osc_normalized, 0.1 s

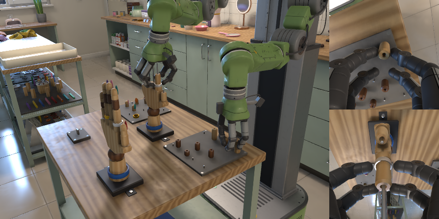R 562 26 967, 1 -25 -97, 100 1 1, 27, tips 18 -22 131, 18 21 131, -18 16 129, -18 -16 130. L 457 275 823, 0 0 -100, 37 93 0, 15, tips 18 15 147, 18 -16 147, -18 -15 147, -18 15 147. Base. Camera 1010 800 1269, -48 -78 -40, -84 54 -5

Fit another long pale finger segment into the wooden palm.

[0.000, 0.000, 0.000, 0.000, 0.000, 0.000, 0.48, 0.000, 0.000, 0.000, 0.000, 0.000, 0.000, 0.000, 0.000, 0.000, 0.000, 0.000, 0.000, 0.000, 0.000, 0.000, 0.000, 0.000, 0.000, 1.00, 0.000, -0.027, -0.006, 0.000, 0.038, -0.012, 0.000, 0.040, -0.012, 0.000, -0.040, -0.012, 0.000, 0.000, 0.000]
